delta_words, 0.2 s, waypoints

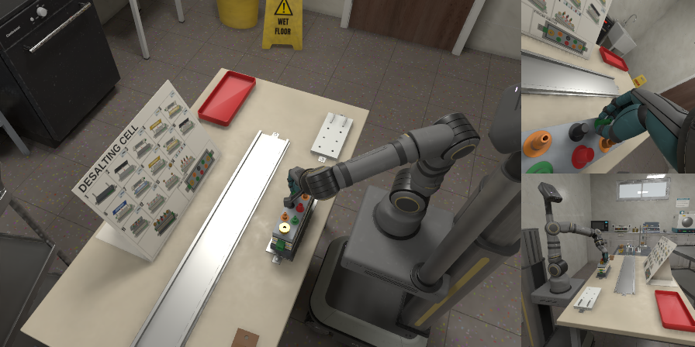R 93 922 623, -1 100 3, -27 -3 96, 9, tips 12 28 104, 20 48 105, 5 50 105. Base. Camera 1033, 0 80 60, 100 0 0

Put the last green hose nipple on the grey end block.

R right 0 open 5t500497500i500504500m500502500 B500500500
